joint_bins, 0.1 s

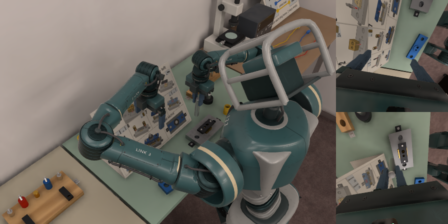R joints 83 38 -75 116 -90 102 -17, 388 -121 164, 0 0 -100, -100 -8 0, 19. L joints 112 38 -97 110 -72 90 -15, 405 128 232, 0 0 -100, -100 -8 0, 110. Torso joints 422. Base. Camera -219 629 1066, 51 -49 -71, -68 -73 1

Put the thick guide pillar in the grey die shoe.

128 121 124 134 128 126 142 0 129 128 129 127 129 129 128 255 126 128 128 128
